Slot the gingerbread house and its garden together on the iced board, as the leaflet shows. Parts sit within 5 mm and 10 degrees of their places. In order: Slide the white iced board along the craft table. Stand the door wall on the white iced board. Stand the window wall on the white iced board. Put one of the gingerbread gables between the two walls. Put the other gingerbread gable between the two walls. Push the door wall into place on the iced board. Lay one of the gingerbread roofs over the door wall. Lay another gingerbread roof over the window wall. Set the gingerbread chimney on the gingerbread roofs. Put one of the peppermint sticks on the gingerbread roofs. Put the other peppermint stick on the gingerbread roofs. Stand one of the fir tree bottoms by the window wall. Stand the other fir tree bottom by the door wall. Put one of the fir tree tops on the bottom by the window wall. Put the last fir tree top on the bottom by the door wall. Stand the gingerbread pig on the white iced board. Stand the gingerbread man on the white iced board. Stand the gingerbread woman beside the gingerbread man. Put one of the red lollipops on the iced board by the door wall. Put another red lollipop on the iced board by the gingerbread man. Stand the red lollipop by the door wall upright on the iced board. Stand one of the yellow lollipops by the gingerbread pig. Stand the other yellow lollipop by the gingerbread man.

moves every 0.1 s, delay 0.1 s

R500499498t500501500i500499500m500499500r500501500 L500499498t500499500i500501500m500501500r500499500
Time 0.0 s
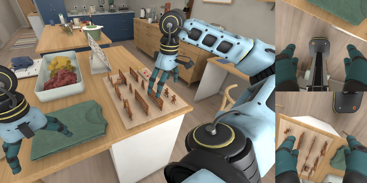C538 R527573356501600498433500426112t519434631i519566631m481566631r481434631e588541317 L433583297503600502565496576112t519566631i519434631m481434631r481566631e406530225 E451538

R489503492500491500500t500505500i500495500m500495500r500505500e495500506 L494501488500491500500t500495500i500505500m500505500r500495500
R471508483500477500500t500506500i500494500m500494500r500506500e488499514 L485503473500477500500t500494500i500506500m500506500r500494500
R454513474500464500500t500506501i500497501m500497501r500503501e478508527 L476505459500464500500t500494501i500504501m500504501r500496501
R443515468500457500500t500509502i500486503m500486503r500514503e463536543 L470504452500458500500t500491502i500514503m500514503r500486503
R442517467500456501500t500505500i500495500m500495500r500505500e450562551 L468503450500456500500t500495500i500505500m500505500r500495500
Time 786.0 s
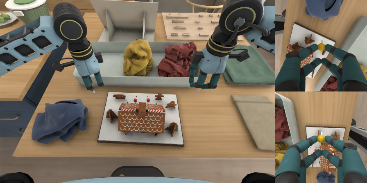C555 R550585322502600500499500400013t519486631i519515631m481508628r481495628e613549279 L463593326500600502455498589013t518515631i519486631m481493629r481507628e396555288 E500555

L549533523500455499500
L548533523500455499500e544513522
L548533523501456499500e545513519
L547534523501456499500e546513516
L546534521501458499500
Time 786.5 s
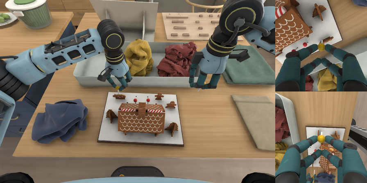C555 R550585322502600500499500400012t519486631i519515631m481508628r481495628e613549279 L483607337499600500410499544013t518515631i519486631m481493629r481507628e414561299 E500555

L542534518501461499500
L534533514501473499500
L525532510
L514523506
hold
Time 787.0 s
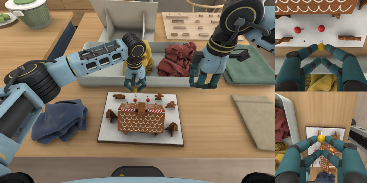C555 R550584321502600500499500400012t519486631i519515631m481508628r481495628e612549279 L498621343499600500400499504013t518515631i519486631m481493629r481507628e431567303 E500555

hold
L499500499501500499500
hold
hold
L497500500
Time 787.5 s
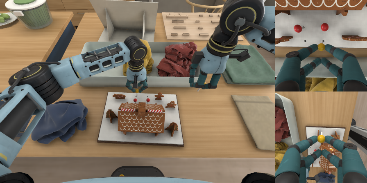C555 R550584322502600500499500400012t519486631i519515631m481508628r481495628e613549279 L499623344500600501400500503013t518515631i519486631m481493629r481507628e433568302 E500555

L495500501501500499500
L494500501501500498500
L494500501
hold
hold
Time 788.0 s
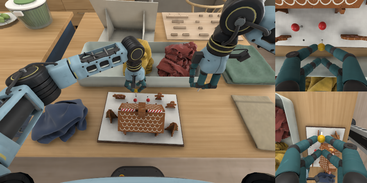C555 R550584322502600500499500400012t519486631i519515631m481508628r481495628e613549279 L498623345501600501400501503013t518515631i519486631m481493629r481507628e431569302 E500555

hold
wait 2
L500500498499500499500
L500501499
L500502499
L500503500
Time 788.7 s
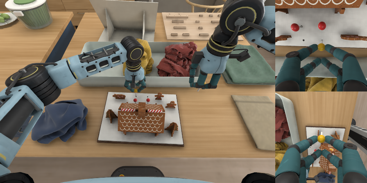C555 R550584322502600500499500400012t519486631i519515631m481508628r481495628e613549279 L498623345502600500400502503013t518515631i519486631m481493629r481507628e431569302 E500555

L499503500
L498503500
L498502500
L499501499
L501501499
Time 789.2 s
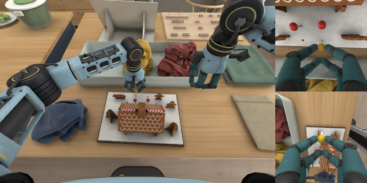C555 R550584322502600500499500400012t519486631i519515631m481508628r481495628e613549279 L498625345502600500400502503013t518515631i519486631m481493629r481507628e431569302 E500555

L500501498
L499501498
L498501499
hold
L499501500
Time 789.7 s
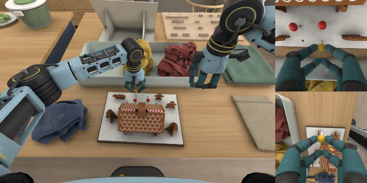C555 R550584322502600500499500400012t519486631i519515631m481508628r481495628e613549279 L498625345502600500400502503013t518515631i519486631m481493629r481507628e431570302 E500555

hold
hold
hold
L499501499
L498502499
L498504499
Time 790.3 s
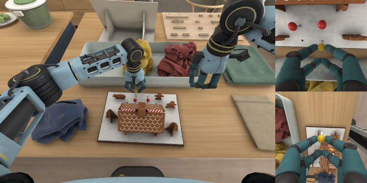C555 R550584322502600500499500400012t519486631i519515631m481508628r481495628e613549279 L498626345502600500400502503013t518515631i519486631m481493629r481507628e431570302 E500555

L499504499
L499502499
hold
L499499499
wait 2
L500499498
L500499497
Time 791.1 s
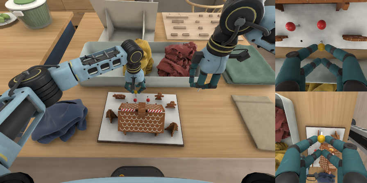C555 R550584322502600500499500400012t519486631i519515631m481508628r481495628e613549279 L498627345502600500400502503013t518515631i519486631m481493629r481507628e431570302 E500555

hold
hold
hold
Lt500496499i500508497r500499499
Lt500499500i500503499m500501500r500499500
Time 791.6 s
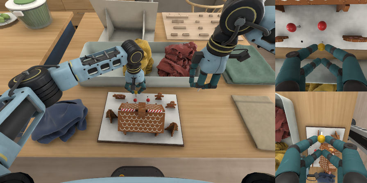C555 R550584322502600500499500400012t519486631i519515631m481508628r481495628e613549279 L498627345502600500400502503013t518515631i519486631m481493629r481507628e431571302 E500555

Lt500501500i500499500m500499500r500501500
Lt500503500i500497500m500497500r500503500
Lt500505500i500495500m500494500r500505500
Lt500507500i500493500m500489502r500510502
Lt500504500i500495500m500489502r500511502
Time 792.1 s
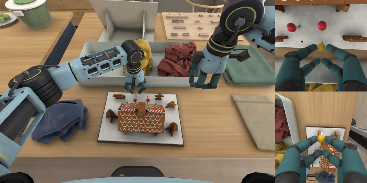C555 R550584322502600500499500400012t519486631i519515631m481508628r481495628e613549279 L498627345502600500400502503021t518519631i519482631m481490629r481511628e431571302 E500555

Lm500491502r500509502
Lm500494501r500506501
hold
hold
L499488499
R497501500500503500500 L499476499
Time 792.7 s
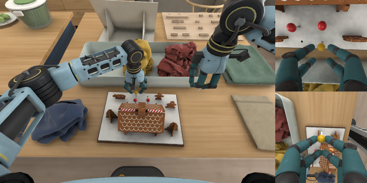C555 R550584322502600500499500400012t519486631i519515631m481508628r481495628e613549279 L498627345502600500400502503028t518522631i519478631m481479631r481521631e431571302 E500555

R485512507500515500500 L496462498500502500500
R471525515501530499500 L491455494500507500500e489480503
R460535522501541499500 L476453487501521501500e475479500
R454538524501546499500 L460456479501535501500e461479495
R453539525501547500500 L449460473501545501500
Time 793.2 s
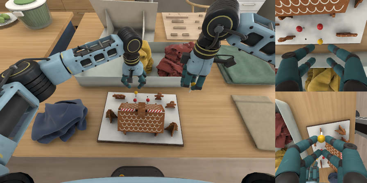C555 R544591326503600499472500404012t519486631i519515631m481508628r481495628e607551285 L495613344502600501401502512028t518522631i519478631m481479631r481521631e427565303 E500555

R453538526502548500500 L444462471501549502500m500499500r500501500
R454539527503548500500 L442465470501551502500
R455539527503548499500 L442466470501551503500
R458540526502546499500 L442467470500551503500
R461540524502542500500 L443467469500551503500
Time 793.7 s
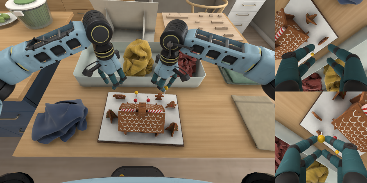C555 R527608336503600498417502444012t519486631i519515631m481508628r481495628e590558297 L473597332502600503431499572028t518522631i519478631m481478631r481522631e405558295 E500555

R468539519502530500500 L444467470500551502500
R475536513 L448469471500548502500
R485525507 L464478479500534502500
L481488488
L495496495499507501500
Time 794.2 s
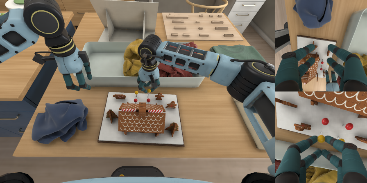C555 R515624343504600497402503480012t519486631i519515631m481508628r481495628e575565302 L452584321502600504492496600028t518522631i519478631m481478631r481522631e389553281 E500555

R502501500 L500499499499502501500
hold
hold
hold
L501499498
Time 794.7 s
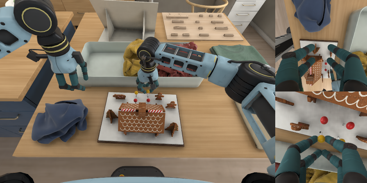C555 R514625344503600498402503480012t519486631i519515631m481508628r481495628e574565301 L450583320501600503498497600028t518522631i519478631m481478631r481522631e388553280 E500555

R500499499 L502499498
hold
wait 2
R502500499
R503500500501500500500
R504501500
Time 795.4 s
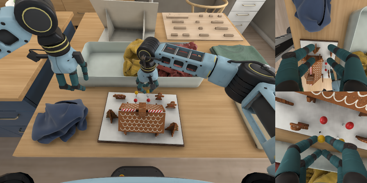C555 R514625344503600498402503480012t519486631i519515631m481508628r481495628e574565302 L450583319501600503498497600028t518522631i519478631m481478631r481522631e388553280 E500555

R504501500
R503501500501500500500
hold
hold
hold
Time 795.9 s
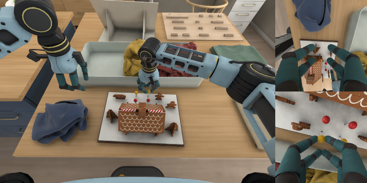C555 R515625344503600500402503480012t519486631i519515631m481508628r481495628e575565301 L450583319501600503498497600028t518522631i519478631m481478631r481522631e388553280 E500555

R501501499
R501502499
R501503499499500500500
R501503500
R500503500
R500502500
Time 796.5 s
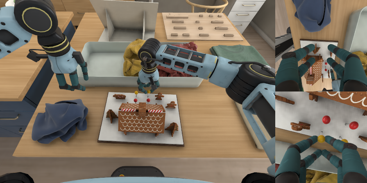C555 R515626344503600499402503480012t519486631i519515631m481508628r481495628e575566301 L450583319501600503498497600028t518522631i519478631m481478631r481522631e388553280 E500555

R501502500
R502501499
R502501499
R502501498
hold
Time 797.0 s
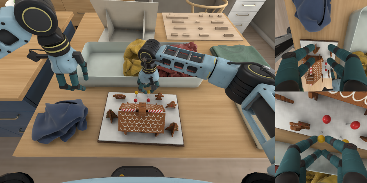C555 R515627345503600499402503480012t519486631i519515631m481508628r481495628e575566301 L450583319501600503498497600028t518522631i519478631m481478631r481522631e388553280 E500555

hold
hold
R500501499
R500503499
R500505499
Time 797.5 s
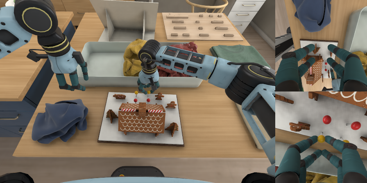C555 R515628344503600499402503480012t519486631i519515631m481508628r481495628e575566301 L450583319501600503498497600028t518522631i519478631m481478631r481522631e388553280 E500555

R501505499
hold
R501500498
hold
hold
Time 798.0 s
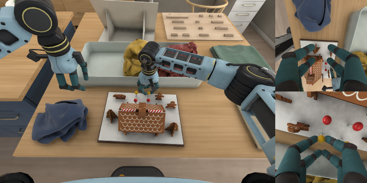C555 R515629344503600499402503480012t519486631i519515631m481508628r481495628e575567301 L450583319501600503498497600028t518522631i519478631m481478631r481522631e388553280 E500555

hold
R500499500
R499499500
hold
hold
hold
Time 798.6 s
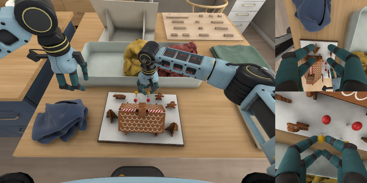C555 R515629344503600499402503480012t519486631i519515631m481508628r481495628e574567301 L450583319501600503498497600028t518522631i519478631m481478631r481522631e388553280 E500555

Rt500505498i500493498m500498499r500502499
Rt500502500i500498500m500499500r500501500
Rt500499500i500501500m500501500r500499500
Rt500496500i500503500m500503500r500497500
Rt500495499i500505499m500505500r500495500
Rt500492499i500508499m500509501r500487501
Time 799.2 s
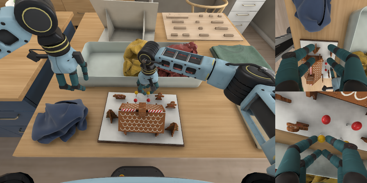C555 R515629344503600499402503480016t519485631i519517631m481509629r481494629e574567301 L450583319501600503498497600028t518522631i519478631m481478631r481522631e388553280 E500555

Rt500495500i500504500m500509502r500487502
Rm500508502r500489502
hold
Rm500503501
hold
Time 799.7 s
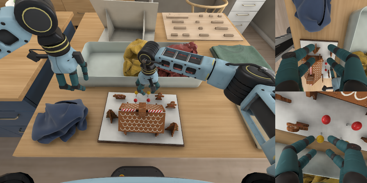C555 R515629344503600499402503480028t519478631i519522631m481520630r481480631e574567301 L450583319501600503498497600028t518522631i519478631m481478631r481522631e388553280 E500555

Rm500502500r500499500
hold
Rm500501500
hold
R500494499
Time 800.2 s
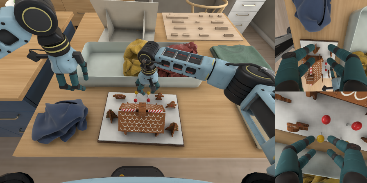C555 R515629344503600499402503480028t519478631i519522631m481522631r481479631e574567301 L450583319501600503498497600028t518522631i519478631m481478631r481522631e388553280 E500555

R500484499
R501471499
R503460498
R511455492500492500500
R524454484500478500500
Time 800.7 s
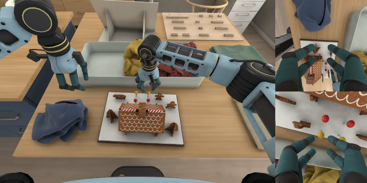C555 R515621344503600499402503480028t519478631i519522631m481522631r481479631e575564302 L450583319501600503498497600028t518522631i519478631m481478631r481522631e388553280 E500555

R536456476499465500500
R544459471499457500500
R547462469498454500500r500499500
R547464469498453500500
R546466470498453500500
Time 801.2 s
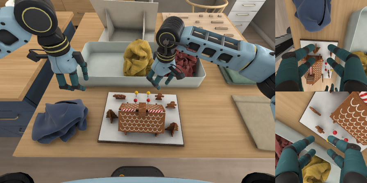C555 R528603337503600501421503439028t519478631i519522631m481522631r481478631e591556297 L450583319501600503498497600028t518522631i519478631m481478631r481522631e388553280 E500555

R545467470498453500500
R546467470498453500500
R545466470498453500500
R538471475498461500500
R523481484498476499500
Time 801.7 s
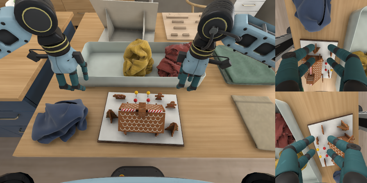C555 R545589326501600501477502403028t519478631i519522631m481522631r481478631e609551283 L450583320501600503498497600028t518522631i519478631m481478631r481522631e388553280 E500555

R510492493498489499500
hold
hold
hold
hold
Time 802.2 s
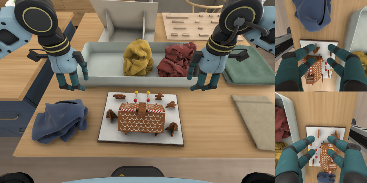C555 R550585322502600500499500400028t519478631i519522631m481522631r481478631e613550279 L450583320501600503498497600028t518522631i519478631m481478631r481522631e388553280 E500555

hold
hold
hold
hold
hold
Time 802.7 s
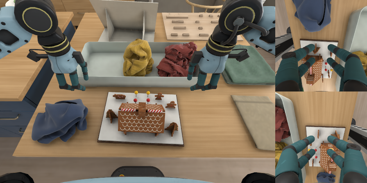C555 R550585322502600500499500400028t519478631i519522631m481522631r481478631e613550279 L450583320501600503498497600028t518522631i519478631m481478631r481522631e388553281 E500555

hold
hold
hold
hold
hold
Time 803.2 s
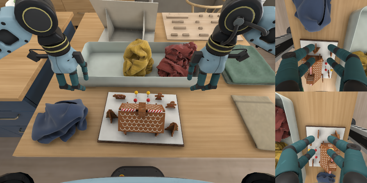C555 R550585322502600500499500400028t519478631i519522631m481522631r481478631e613550279 L450583320501600503498497600028t518522631i519478631m481478631r481522631e388553281 E500555

done
